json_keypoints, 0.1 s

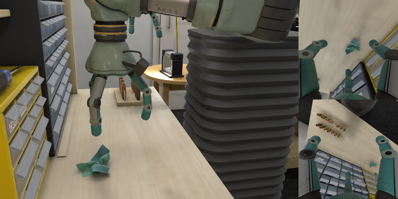R 445 83 258, 0 0 -100, 0 100 0, 142, tips 0 -82 147, 71 41 147, -71 41 147. L 541 455 130, 0 0 -100, 50 87 0, 114, tips 0 65 147, 57 -33 147, -56 -32 146. Camera 566 962 341, -18 -93 -33, -98 19 2
{"right": {"points": [444.9, 83.2, 378.5, 444.6, 1.9, 258.6, 444.6, 164.0, 258.3], "thumb": [0.0, -81.8, 146.7], "index": [70.7, 40.7, 146.7], "middle": [-70.7, 40.7, 146.7]}, "left": {"points": [540.6, 454.2, 250.3, 574.4, 512.7, 130.5, 507.2, 396.3, 130.1], "thumb": [0.0, 65.3, 146.6], "index": [56.6, -32.7, 146.6], "middle": [-56.2, -32.5, 146.2]}}

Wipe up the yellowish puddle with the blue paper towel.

{"right": {"points": [445.1, 83.0, 378.3, 444.9, 1.9, 258.4, 444.9, 164.0, 258.2]}, "left": {"points": [533.9, 455.3, 255.6, 567.2, 513.7, 135.4, 499.7, 397.0, 135.7], "thumb": [0.0, 65.5, 146.6], "index": [57.1, -33.2, 146.2], "middle": [-56.6, -32.6, 146.1]}}
